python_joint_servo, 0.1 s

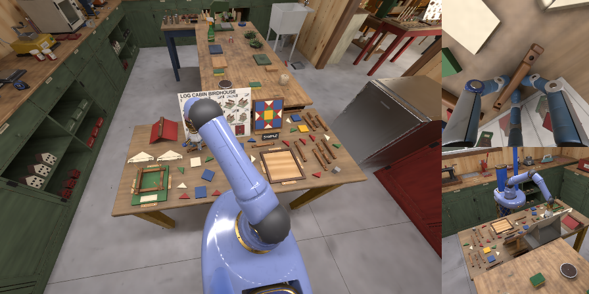R joints -30 54 -10 84 13 43 -4, 558 209 17, 0 0 -100, 95 31 0, 22, tips 0 -20 146, 16 10 146, -15 10 146. Torso joints 594. Base. Head -8 55. Camera 12 141 767, 57 -8 -82, -14 -99 0
arm.servo_j([-0.515, 0.950, -0.182, 1.458, 0.222, 0.749, -0.074])
arm.gripper.move(0.022)
arm.move_thumb(0.000, -0.020, 0.146)
arm.move_index(0.016, 0.010, 0.146)
arm.move_middle(-0.015, 0.010, 0.146)
torso.move(0.594)
base.move(0.000, 0.000, 0.000)
head.move(-0.140, 0.961)

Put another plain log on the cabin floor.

arm.servo_j([-0.515, 0.948, -0.182, 1.459, 0.221, 0.752, -0.073])
arm.gripper.move(0.005)
arm.move_thumb(0.000, 0.007, 0.131)
arm.move_index(-0.013, -0.008, 0.124)
arm.move_middle(0.013, -0.008, 0.124)
head.move(-0.141, 0.960)
